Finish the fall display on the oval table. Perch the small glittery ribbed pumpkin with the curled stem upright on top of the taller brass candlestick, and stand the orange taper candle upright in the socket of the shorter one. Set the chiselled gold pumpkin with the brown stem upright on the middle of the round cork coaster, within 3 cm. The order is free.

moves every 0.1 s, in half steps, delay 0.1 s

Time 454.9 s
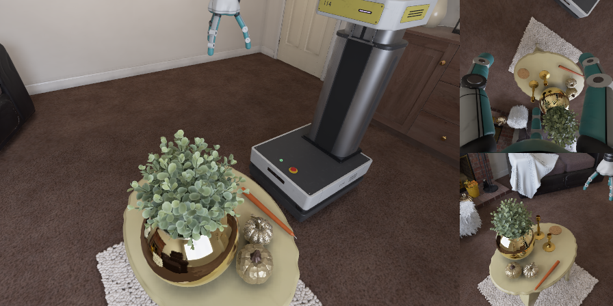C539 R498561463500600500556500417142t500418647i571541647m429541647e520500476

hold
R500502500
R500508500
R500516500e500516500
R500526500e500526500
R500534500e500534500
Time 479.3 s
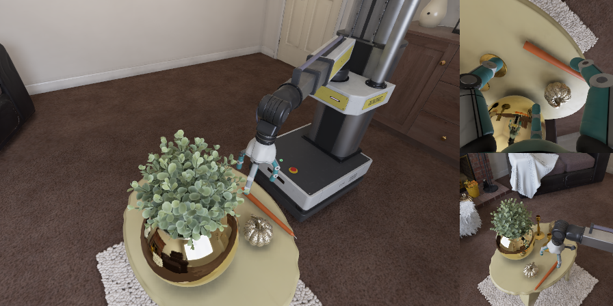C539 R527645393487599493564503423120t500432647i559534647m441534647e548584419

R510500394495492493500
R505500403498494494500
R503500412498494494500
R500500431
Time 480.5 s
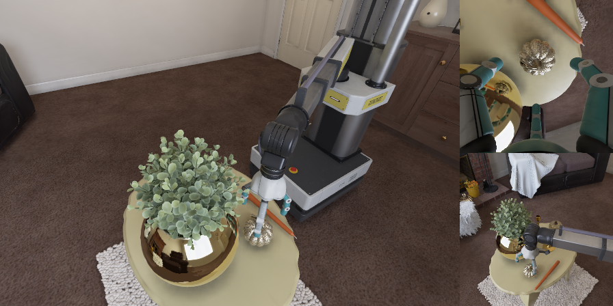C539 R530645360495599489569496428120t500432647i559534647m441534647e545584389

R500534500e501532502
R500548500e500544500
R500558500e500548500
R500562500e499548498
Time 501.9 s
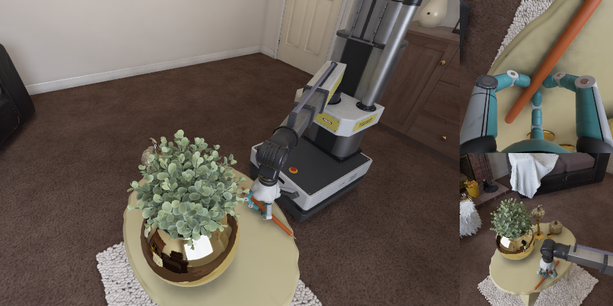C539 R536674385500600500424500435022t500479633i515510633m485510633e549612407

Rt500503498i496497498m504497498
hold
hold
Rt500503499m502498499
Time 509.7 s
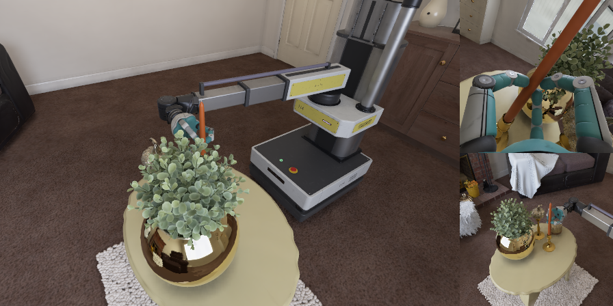C539 R485615398556499417417499444017t500479632i512508631m488508632e473614461

R500536500e499536498
R500520500
hold
hold
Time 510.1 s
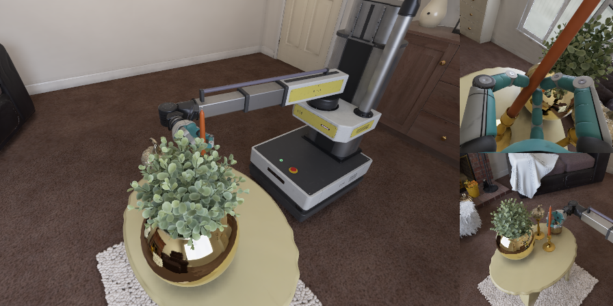C539 R485620398556499417417499444017t500479632i512508631m489508631e473621461

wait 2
Rt500502499i500499499m500498499
Rt500497501i506502503m493502503
Rt500489505i515508506m484508506
Rt500485506i519510507m480510507
Rt500489504
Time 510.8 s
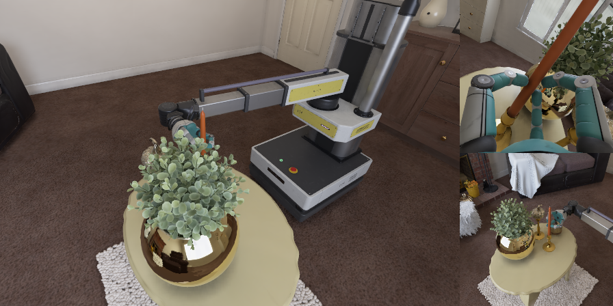C539 R485621398556500417417499444028t500475634i518511634m483511634e473621461

hold
hold
Rt500499500
hold
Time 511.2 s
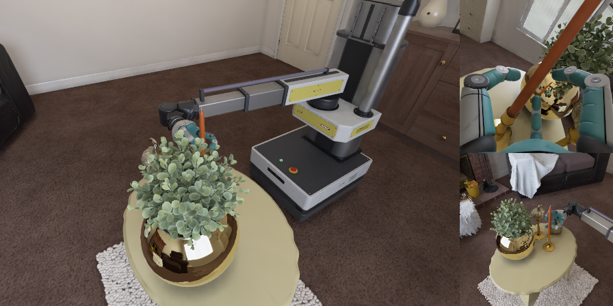C539 R485621398556500417417499444056t500464638i531518639m469518639e473621461

hold
hold
R489500523
R476500549
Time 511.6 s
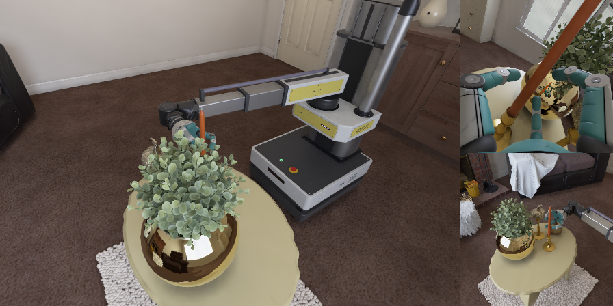C539 R485621398556500417417499444057t500463638i532518639m468518639e473621461

R471500577
R481502594
R503500604
R521500595
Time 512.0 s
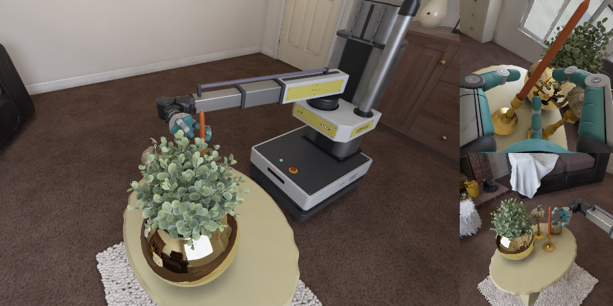C539 R480621412555500417417499445057t500463638i532518639m468518639e469621473

R525498563
R517500530
hold
R501500502
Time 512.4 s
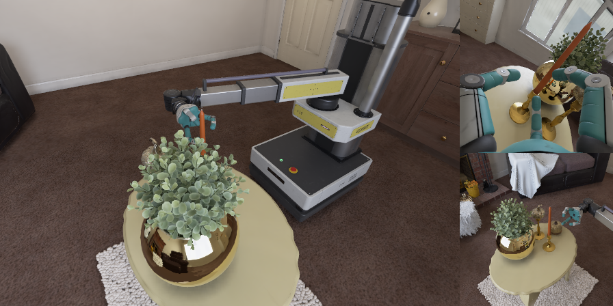C539 R484621426555499417417499445057t500463638i532518639m468518639e474621485

hold
hold
hold
hold
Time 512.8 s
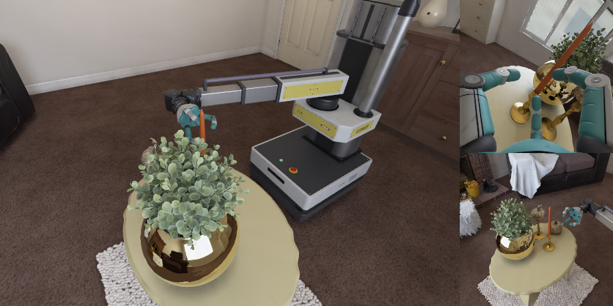C539 R484621426556499417417499444057t500463638i532518639m468518639e474621486

hold
hold
hold
hold
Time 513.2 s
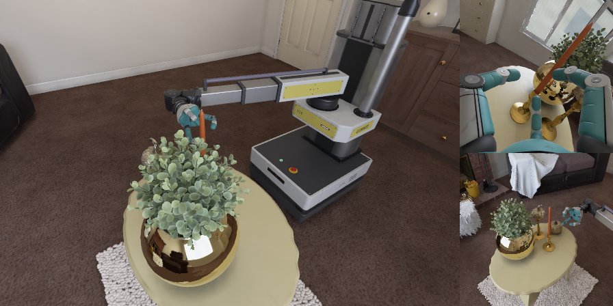C539 R484621426556499417417499444057t500463638i532518639m468518639e474621486

done
